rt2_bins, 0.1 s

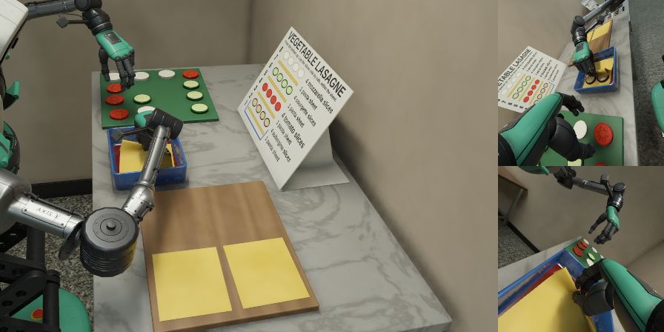R 444 82 45, 1 34 -94, -13 93 33, 0, tips 18 38 123, 24 54 124, 6 46 125, -10 43 56, -22 42 51. L 399 302 123, 1 -1 -100, -57 82 -1, 61, tips 15 -8 124, 24 -85 125, 6 -85 125, -10 -40 66, -21 -40 59. Base. Camera 317 -1045 771, 28 77 -57, 95 -30 6

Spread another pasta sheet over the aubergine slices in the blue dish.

0 129 128 129 136 127 128 254 128 128 128 128 128 128 128 128 128 128 128 128 128 128 128 128 128 128 128 128 128 91 128 128 128 128 128 128 128 128 128 128 128 128 128 128 128 128 128 128
